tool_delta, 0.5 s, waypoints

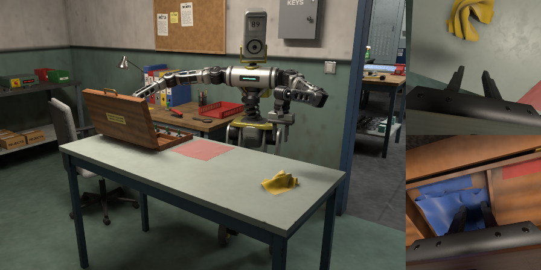R -435 654 2085, 0 100 0, -79 0 62, 33. L 345 510 1535, 1 100 0, -88 1 47, 40. Base. Camera 680, 0 30 95, 100 1 0

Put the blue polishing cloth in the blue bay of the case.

R500501505503500500500 L500500500500500500500 B500500500
